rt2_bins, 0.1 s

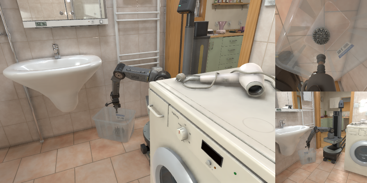R 452 -307 274, 0 0 -100, 47 -88 1, 40. Camera 304 1185 1115, -4 -92 -39, -100 6 -4

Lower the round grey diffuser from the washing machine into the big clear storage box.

0 127 129 138 128 128 128 0
